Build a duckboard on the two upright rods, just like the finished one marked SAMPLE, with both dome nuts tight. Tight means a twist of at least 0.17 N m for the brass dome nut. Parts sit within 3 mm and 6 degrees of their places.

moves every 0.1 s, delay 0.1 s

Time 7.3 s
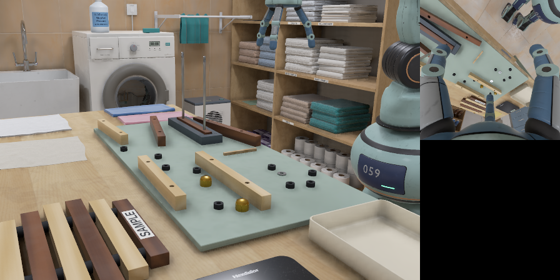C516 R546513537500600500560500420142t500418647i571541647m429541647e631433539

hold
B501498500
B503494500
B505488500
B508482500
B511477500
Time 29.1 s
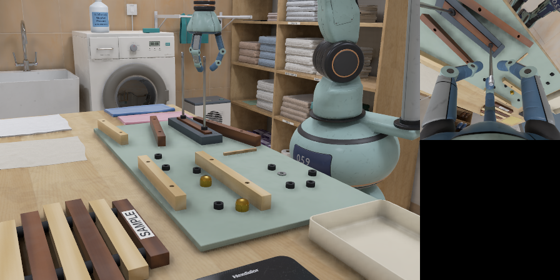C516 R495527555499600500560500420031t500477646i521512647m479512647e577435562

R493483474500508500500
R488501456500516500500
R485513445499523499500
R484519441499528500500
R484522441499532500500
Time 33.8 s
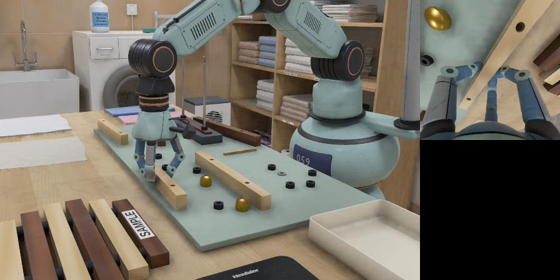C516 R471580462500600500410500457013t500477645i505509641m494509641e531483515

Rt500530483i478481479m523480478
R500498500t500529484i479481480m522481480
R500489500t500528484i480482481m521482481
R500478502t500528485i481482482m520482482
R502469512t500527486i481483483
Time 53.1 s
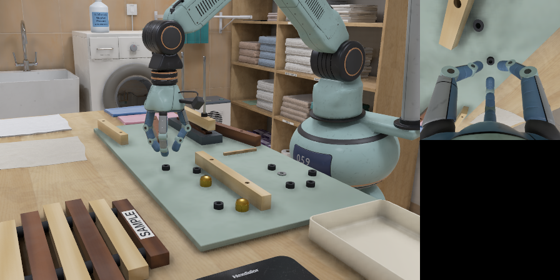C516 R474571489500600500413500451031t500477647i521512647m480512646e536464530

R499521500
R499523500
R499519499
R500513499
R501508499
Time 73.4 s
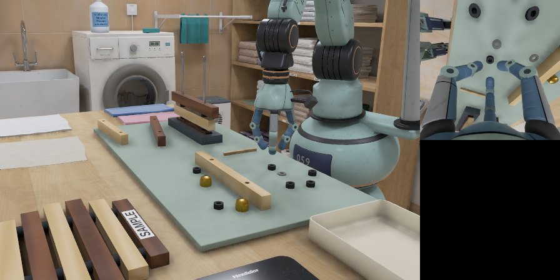C516 R537570491500600501407501463031t500476646i520512647m480512647e568442539

R500500500
hold
hold
R500510500
R500521500
R500524500
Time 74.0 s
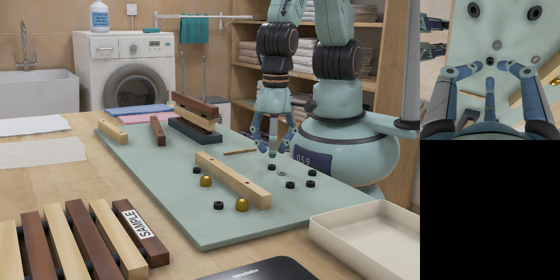C516 R537573491500600500407500463031t500476646i520512647m480512647e567443538

R500520501
R501513501499499501500
R501508501
R500503500500500500500
hold
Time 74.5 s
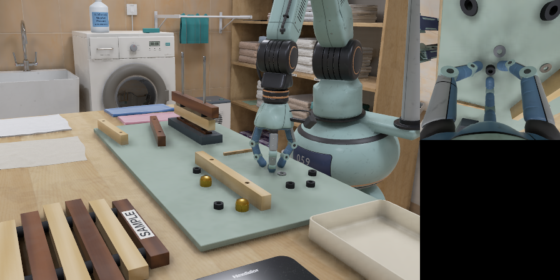C516 R537581491500600500407500462031t500476646i521512647m480512646e563446533

hold
R500502500t500504500i496498500m504498500
hold
Rt500504500i496498500
Rt500504500i496498500m504498500
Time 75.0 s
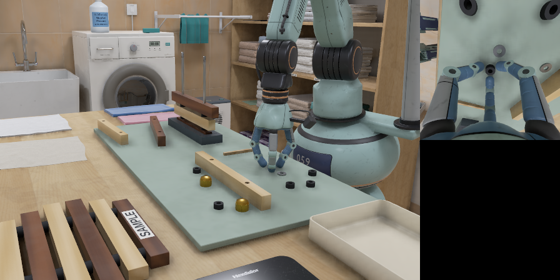C516 R537581491500600500407500463025t500480646i518510646m482510646e563446532

Rt500504500i496498500m504498500
Rt500504500i496498500m504498500
Rt500504500i496498500m504498500
Rt500504500i496498500m504498500
Rt500501499i498499499m502499499
R500500500t500504498i494497497m506497497
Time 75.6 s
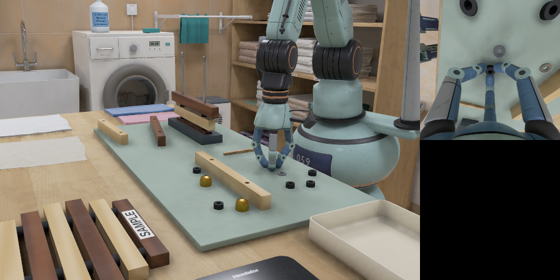C516 R537581491500600500407500463016t500485647i514508647m486508647e563446533

R500491500t500506497i491495495m509495495
R499478501t500506497
R494465509
R488457519
R482453529
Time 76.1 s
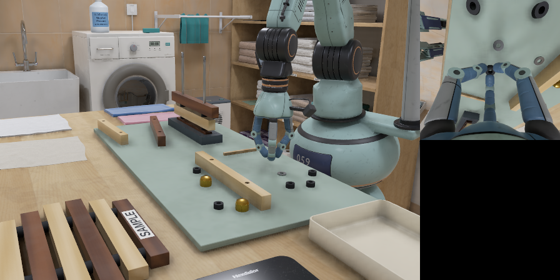C516 R536572493500600500407500463014t500485646i513508646m487507646e567442539

R478452536
R476453540
R475454541
R474456542
R473459542
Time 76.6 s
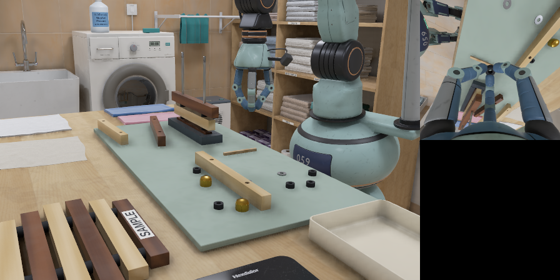C516 R524547512500600499407500463014t500486646i513508646m487507646e579435558

R472461544
R471462545
R470462545
R470463545
R471468544
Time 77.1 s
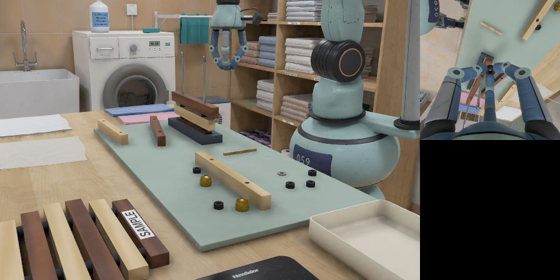C516 R509525535500600499407500463014t500486646i513508646m487507646e586433563

R473476541i491495495m508497496
R479491531
R486505521
R493512510
R497512503
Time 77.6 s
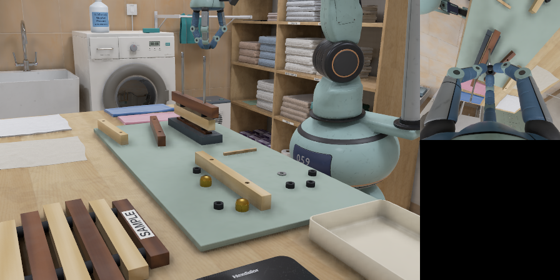C516 R497516554500600499407500463013t500486646i513507646m487507646e581434562

R499507500
hold
hold
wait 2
R499501500
R498502500
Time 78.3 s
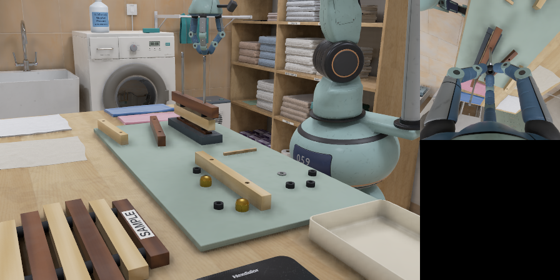C516 R496519554500600500407500463013t500486646i513507646m487507646e580434562

R499505500
R500507500
R501507501
R500506501
hold
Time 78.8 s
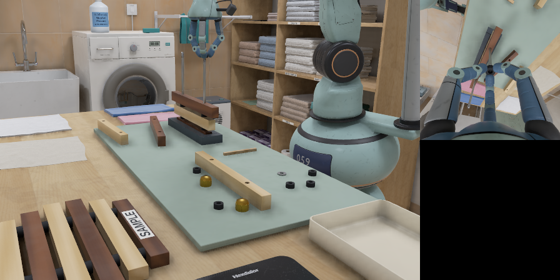C516 R496522555500600500407500463013t500486646i513507646m487507646e579434562

Rm508498497
hold
hold
R500512500
R500525500
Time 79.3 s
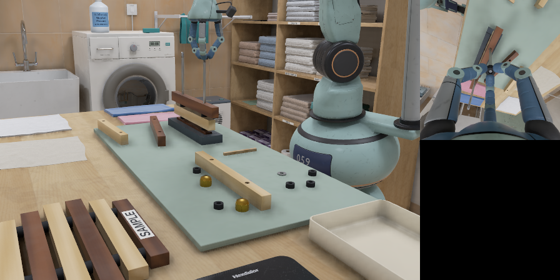C516 R495522555500600500407500463014t500486646i513507646m487508646e578435562

R499532500
R499533500
R500529499
R500523499
R500516500
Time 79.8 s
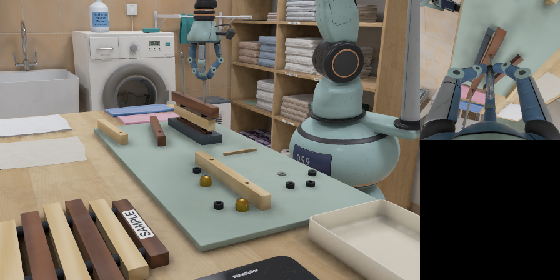C516 R495538554500600500407500463014t500486646i513507646m487508646e572436561

R500509500t500504499i494496497m506498497
R500504500t500501499i498499499m502499499
Rt500499500i501501500m499501500
Rt500497500i502502500m497502500
Rt500495500i504503500m496503500
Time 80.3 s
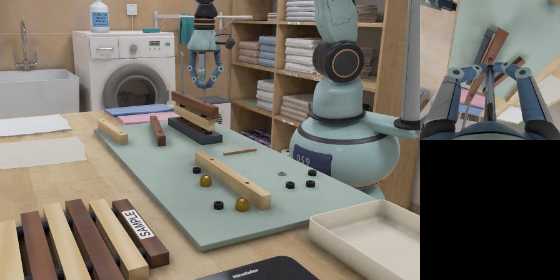C516 R495543554500600500407500463016t500485646i515508646m487508646e570436561

Rt500493500i506503500m494504500
Ri504503500
hold
hold
Rm499500500
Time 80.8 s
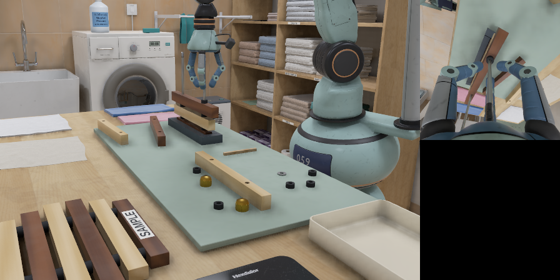C516 R495543554500600500407500463030t500477646i520512646m480512646e570436561

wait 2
R501484500
R501466500
R500451500
R501446498
R505454492
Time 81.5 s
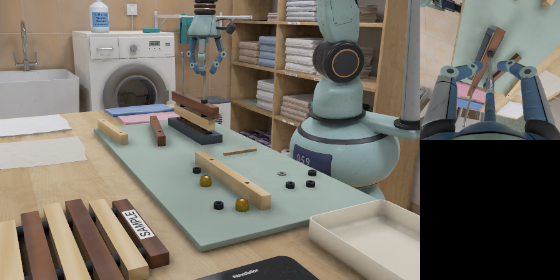C516 R495530554500600500407500463031t500477646i520512646m480512646e576435562

R512469485
R525490471
R536508458
R541518453
R541522454
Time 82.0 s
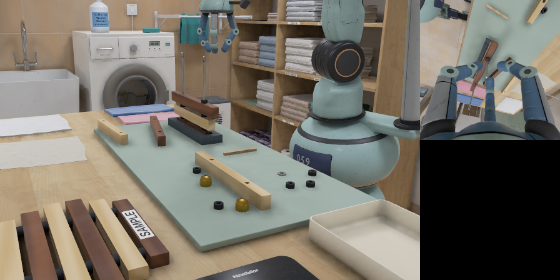C516 R506518542500600500407500463031t500477646i520512646m480512646e587433563

R540526454
R540529454
R540530454
R540531454
R540534455
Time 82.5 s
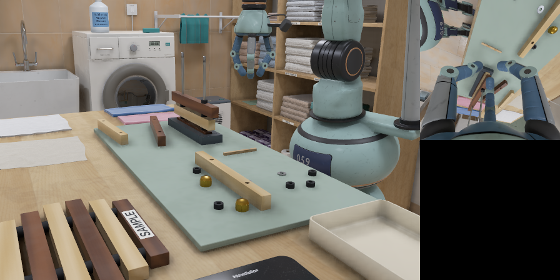C516 R527532518499600501407500463031t500477646i520512646m480512646e589433567

R539537456
R537538457
R537539458
R535539461
R531539465
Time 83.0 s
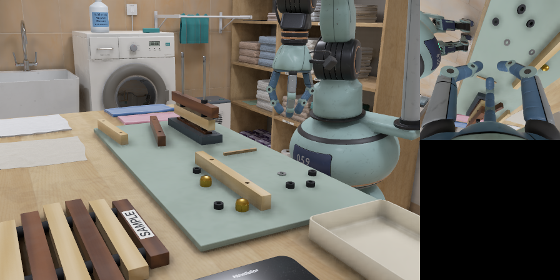C516 R548551494499600501407500463031t500477646i520512646m480512646e580435555

R522537474
R514533483
R507524492
R502516497
R500507499
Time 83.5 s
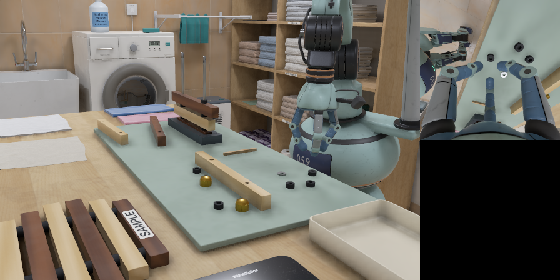C516 R559569482500600501407500463031t500477646i520512646m480512646e575441537

R500502500
hold
hold
hold
R500511500
R501521500
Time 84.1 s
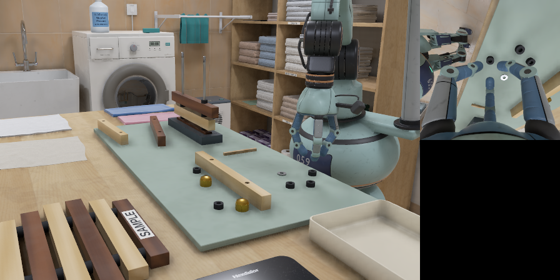C516 R559571482500600500407500463031t500477646i520512646m480512646e574441536

R500522499
R500519500
R500514500
R500508499
R500504499
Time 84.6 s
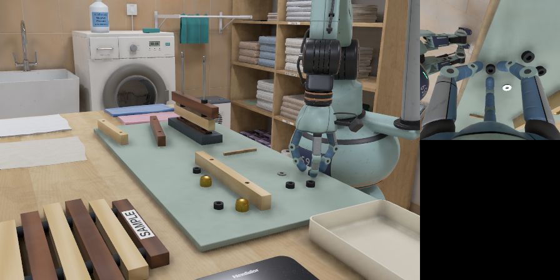C516 R559581482500600500407500463031t500477646i520512646m480512646e571446528

Rt500504501i497498501m503498501
R500502500
Rt500504500i496498500m504498500
Rt500506500i495497500m505498500
Rt500506500i495497500m505498500
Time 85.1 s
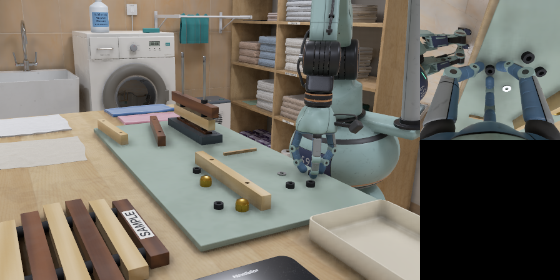C516 R559581482500600500407500463025t500480647i518510647m481510647e571446528

Rt500505500i496497500m504498500
Rt500506500i495497500m505497500
R500501500t500504500i498498500m505497500
R500492500t500503498i496498498m504498498
R499480501t500506496i491495495m508495495
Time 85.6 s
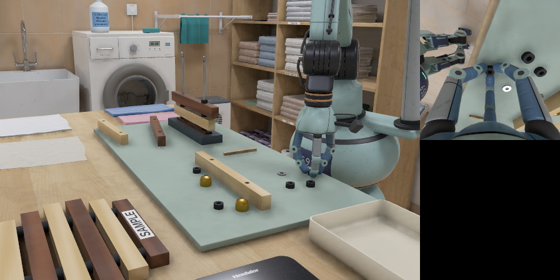C516 R559581482500600500407500463015t500486648i513508648m486509648e571446528

R494465507t500507496i490494494m509494494
R488455515i491495495
R481452526
R476454535
R471458542
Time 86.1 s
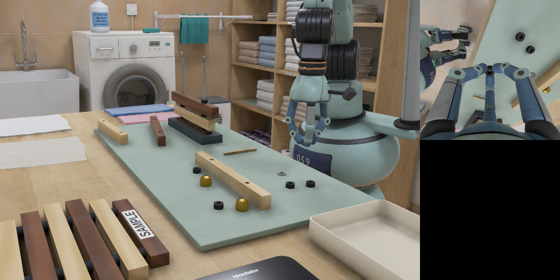C516 R554562488500600499407500463013t500486647i512507646m486508647e576438546

R468463545
R466465546
R466467546
R466469547
R465471548
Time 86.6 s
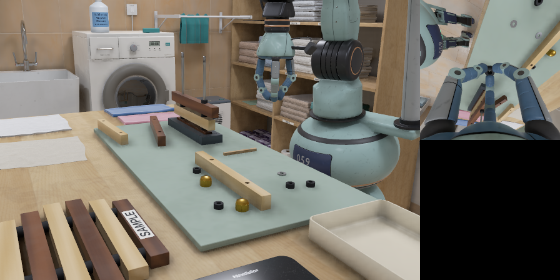C516 R537541512501600498407500463013t500486647i512507646m486508647e588433566

R464472548
R464473547
R464473547
R463474549
R463476550
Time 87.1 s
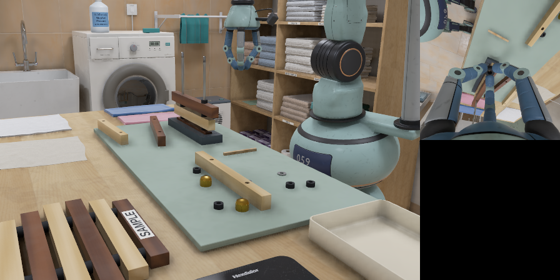C516 R518526537500600498407500463013t500486647i512507646m486508647e594433566

R463478550
R462480551
R462482551
R461485551
R459487552
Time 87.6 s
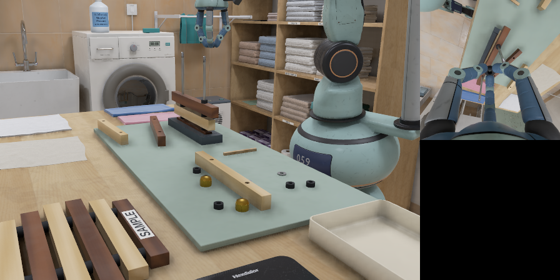C516 R498514564500600499407500463013t500486647i512507646m486508647e583434562

R461493550i492497496m510496495
R465501546
R475512534
R484520521
R493520509
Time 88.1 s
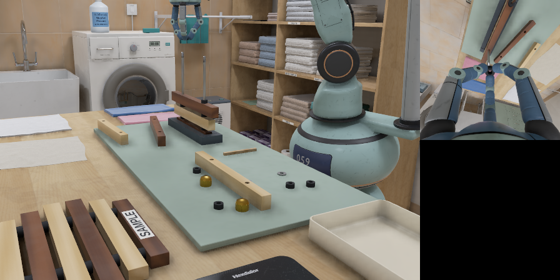C516 R479512588501600499407500463013t500486646i512507646m486508646e563438568

R498516502
R500509500
hold
hold
hold
hold
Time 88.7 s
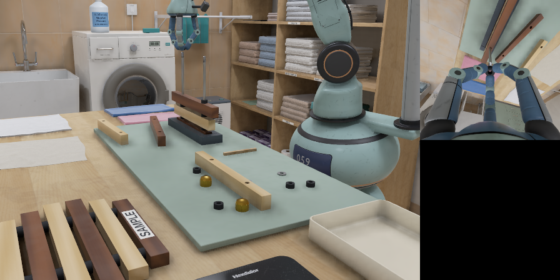C516 R478519590500600500407500463013t500486646i512507646m486508646e560439569

R500501499
R500503499
R500506499
R500508499
R500508500
R500506500
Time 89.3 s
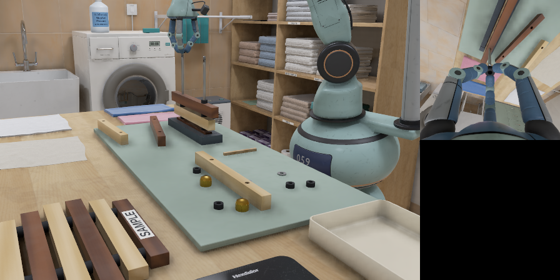C516 R478521590500600500407500463013t500486646i512507646m486508646e560439568

hold
R499501500i491498496
hold
hold
R500512500
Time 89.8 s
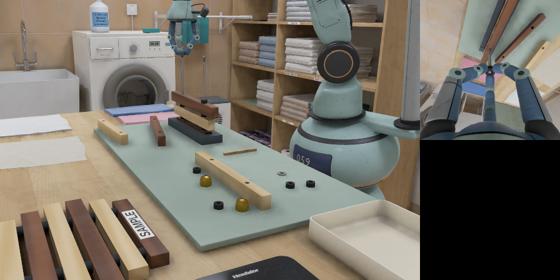C516 R477523590500600500407500463013t500487646i512508646m486508647e559439569

R500525500
R500533500
R500534500
R501530500
R501522500
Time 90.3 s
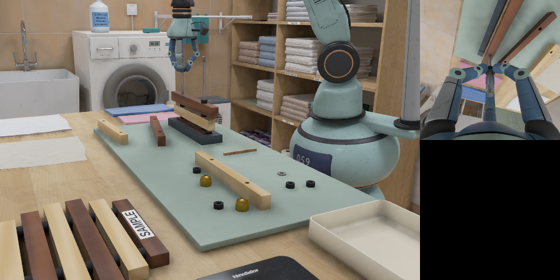C516 R478537590500600500407500463013t500487646i512508646m486508647e556441569

R501513500
R501508500t500504498i494497497m508496496
R501505500t500501499i498499499m503499499
R500502500t500499500i501501500m499501500
Rt500497500i503502500m497502500
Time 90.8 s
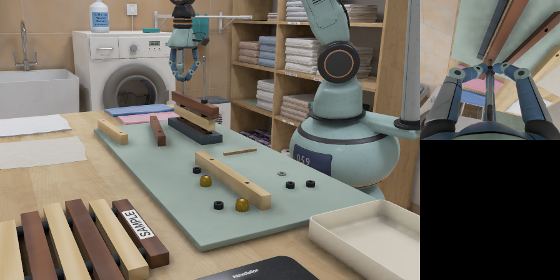C516 R478543590500600500407500463015t500486646i512508647m485509647e553442570

Rt500495500i504503500m496502500
Rt500491500i507504500m493504500
Rt500493500m496502500
Rm498501500
Ri502500500
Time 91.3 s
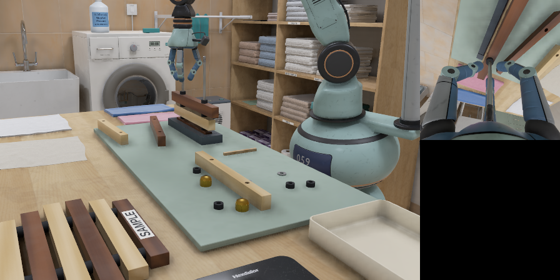C516 R478543590500600500407500463031t500477646i519512646m479512647e553442570

hold
hold
R499483500
R499465500
R501448500
R502441498t500494500i505503500m495502500
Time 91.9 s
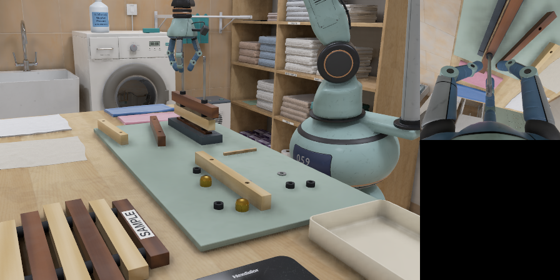C516 R478533590500600500407500463032t500476646i521512647m479512647e556441569

R504447489
R506460477m496502500
R510476458
R513491443500499500500
R515502436
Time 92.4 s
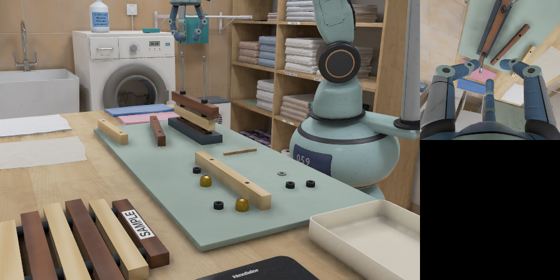C516 R481511576500600500407500463043t500471646i525514647m474514647e566437565

R515509435499499499500
R515516436499499499500
R515521438499498500500
R514522438
R513522439499499500500
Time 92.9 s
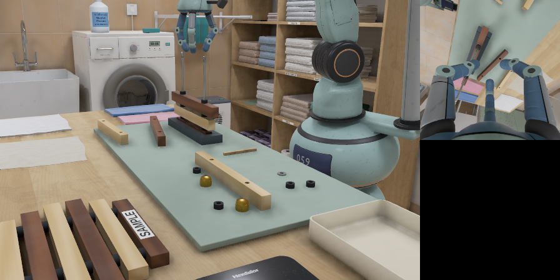C516 R490518542500600501408500460043t500470646i526515647m474514647e573436560

R513523440499499500500
R514524440499498500500
R515527441
R515530441498499499500
R515533440498499499500
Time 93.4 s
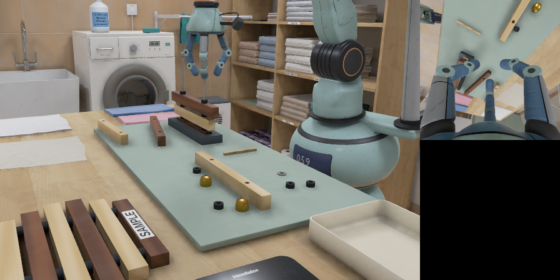C516 R498531509500600501409500458043t500470646i526515647m474514647e568438553

R514534442499498500500
R514537443
R514539444
R514541449498499500500
R512542456
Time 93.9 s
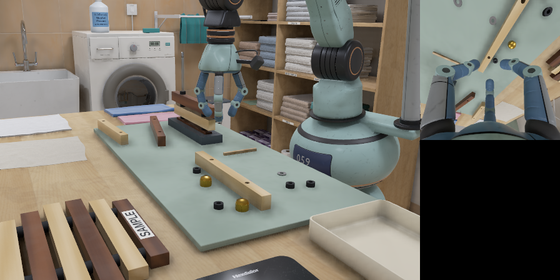C516 R506550479500600501410501456043t500470646i526515647m474514647e559446537

R507539469
R503534482
R501526494
R500516500
R499507501
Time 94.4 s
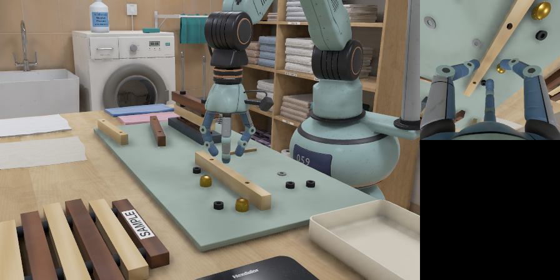C516 R509567467500600500410500456043t500470646i526515647m474514647e553455524

hold
R500501500
hold
hold
R500511500
R500521500
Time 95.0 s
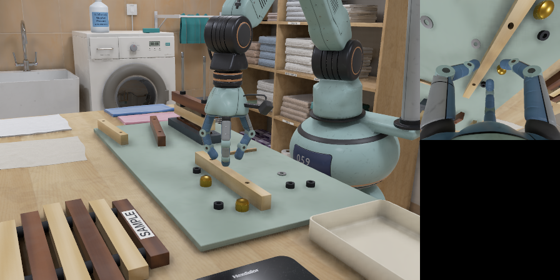C516 R508569467500600500410500456043t500470646i526515647m474514647e553456524

R500523500
R500519500
R500514501
R500509500
R500504500
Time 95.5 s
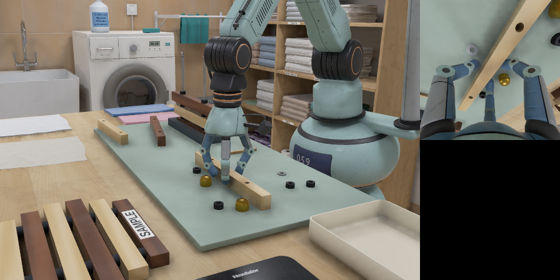C516 R508579467500600500410500456043t500470646i526515647m474514647e550460520

R500501500
hold
Rt500505500i495497500m505497500
Rt500510500i491495500
Rt500505500i496498500m505497500
Rt500505500i495497500m505497500
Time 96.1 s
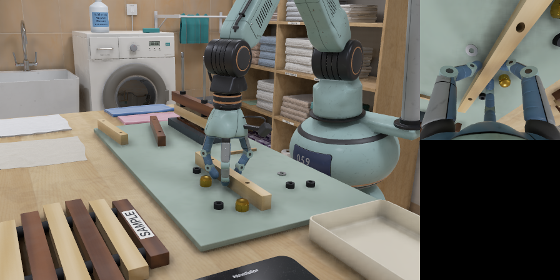C516 R508580467500600500410500456032t500476647i520512647m478512647e549461520

Rt500506498i492495497m508495497
Rt500520491i477486486m523486486
Rt500530482i467479473m533480474
Ri476481480m524482481
Rt500526486i485484487m515485488
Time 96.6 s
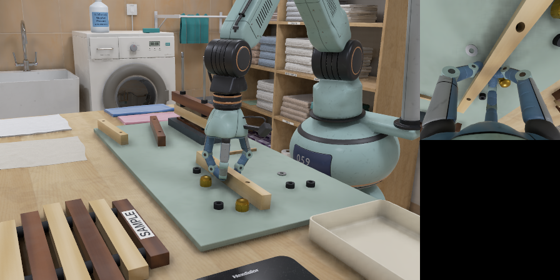C516 R508580467500600500410500456014t500478646i505510641m494510641e549461520

R500498500t500523488i487485489m512486490
R500488500i488486490
R500476500t500522489i489486490m511487490
R500464504t500521489i490487491m510487491
R498456509t500520490m510488492
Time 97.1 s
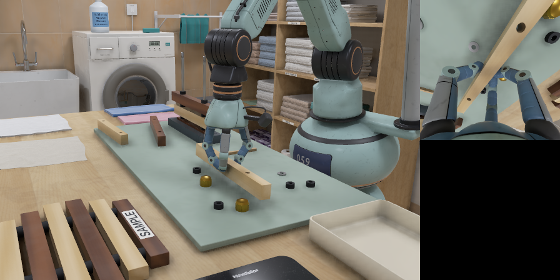C516 R508573468500600500410500456014t500478646i505510641m494510641e551458522

R494453520501500499500i490487492
R491454531m509488492
R490457539i491487492
R490461543501500499500
R489464547t500519490
